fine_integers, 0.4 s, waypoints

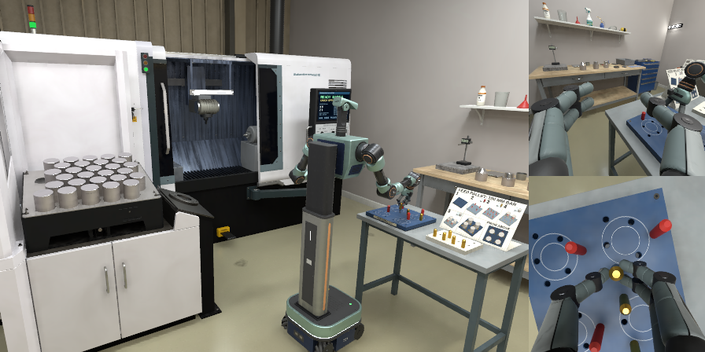R 601 -147 100, 10 35 -93, 96 -27 0, 11, tips 0 -17 145, 12 11 146, -12 10 146. L 558 203 328, 80 -59 0, -59 -80 -1, 66, tips 0 42 145, 12 -41 147, -12 -41 147. Base. Camera -1686 -1492 926, 59 77 -25, 80 -60 2
60057,-14699,10007,-23012,-17428,-4407,1113,0,-1748,14469,1152,1116,14633,-1152,1034,14588,55811,20288,32792,18515,-6238,18674,6603,0,4242,14545,1152,-4061,14659,-1151,-4080,14651,0,0,0

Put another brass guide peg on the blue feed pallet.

60229,-14586,9395,-23331,-17766,-4253,0,0,-1087,14220,1152,372,14356,-1151,597,14395,55788,20304,32798,18517,-6246,18677,6664,0,4311,14522,1152,-4147,14646,-1151,-4132,14649,-6,-12,-1
